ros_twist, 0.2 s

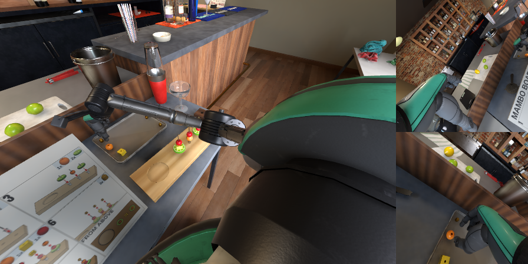R 580 -37 84, -4 6 -100, 97 23 -2, 14, tips 15 26 124, 16 67 125, 7 43 74, -10 40 66, -21 39 59. L 320 422 454, 35 10 -93, -91 28 -31, 96, tips 15 12 123, 21 -106 124, 4 -106 125, -13 -107 122, -28 -104 102. Base. Head -43 46. Camera 79 -55 508, 48 -47 -74, -68 -73 3

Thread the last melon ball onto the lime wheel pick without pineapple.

right_twist: {linear: {x: 0.001, y: 0.002, z: -0.010}, angular: {x: 0.02, y: 0.01, z: -0.03}}
right_gripper: {position: 0.014}
right_thumb: {thumb_x: 0.000, thumb_y: 0.000, thumb_z: 0.000}
right_index: {index_x: 0.000, index_y: 0.000, index_z: 0.000}
right_middle: {middle_x: 0.000, middle_y: 0.000, middle_z: 0.000}
right_ring: {ring_x: 0.000, ring_y: 0.000, ring_z: 0.000}
right_little: {little_x: 0.000, little_y: 0.000, little_z: 0.000}
left_twist: {linear: {x: 0.000, y: 0.000, z: 0.000}, angular: {x: 0.00, y: 0.00, z: 0.00}}
left_gripper: {position: 0.096}
left_thumb: {thumb_x: 0.000, thumb_y: 0.000, thumb_z: 0.000}
left_index: {index_x: 0.000, index_y: 0.000, index_z: 0.000}
left_middle: {middle_x: 0.000, middle_y: 0.000, middle_z: 0.000}
left_ring: {ring_x: 0.000, ring_y: 0.000, ring_z: 0.000}
left_little: {little_x: 0.000, little_y: 0.000, little_z: 0.000}
cmd_vel: {linear: {x: 0.000, y: 0.000}, angular: {z: 0.00}}
head: {pan: 0.00, tilt: 0.00}
